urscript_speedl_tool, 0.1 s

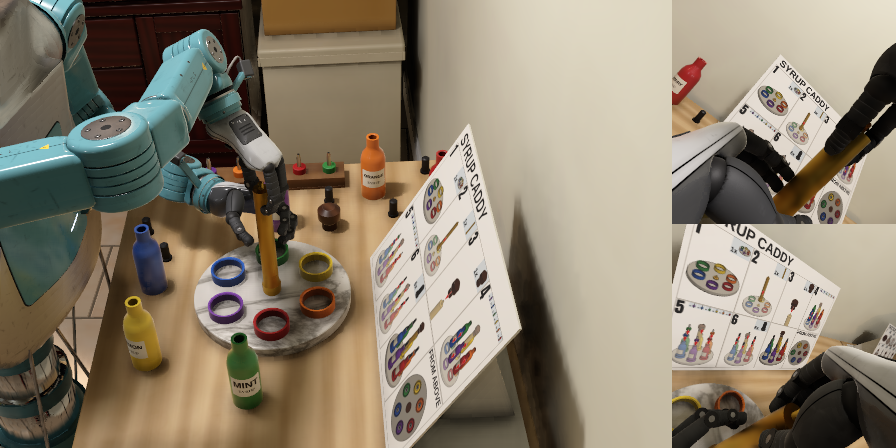R -136 821 1051, 0 100 0, 69 0 -73, 17, tips 16 30 124, 22 61 125, 3 63 125. L -140 893 1052, 27 5 -96, -96 0 -27, 36, tips 15 -21 124, 21 -72 125, 4 -72 125. Base. Camera 1026, -2 64 77, 100 4 0

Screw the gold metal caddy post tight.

speedl(in_tool([0.000, 0.000, 0.000, 0.00, 0.00, 0.00]), a=5) # right
rq_move(203) # right
set_thumb([-0.002, -0.009, 0.001]) # right
set_index([-0.003, 0.012, 0.001]) # right
set_middle([-0.003, 0.012, 0.002]) # right
speedl(in_tool([0.000, 0.000, 0.000, 0.00, 0.00, 0.00]), a=5) # left
rq_move(159) # left
set_thumb([0.000, 0.000, 0.000]) # left
set_index([0.000, 0.000, 0.000]) # left
set_middle([0.000, 0.000, 0.000]) # left
set_base([0.000, 0.000, 0.00])
